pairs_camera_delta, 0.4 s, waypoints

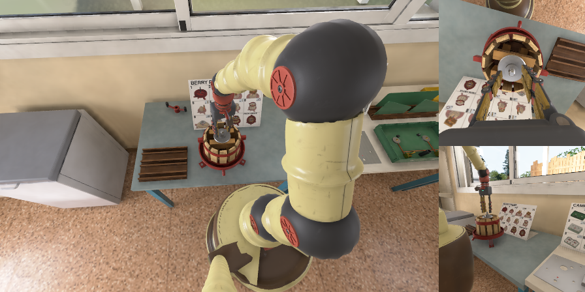R 14 -76 830, 0 47 88, -95 29 -15, 48. Base. Camera 1706, 0 -47 -88

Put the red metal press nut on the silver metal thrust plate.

position x=-19 y=-58 z=-64 rotation rx=-0.1 ry=+0.0 rz=+0.0 grip=+10 | base forward=+0 left=+0 turn_left=+0.0
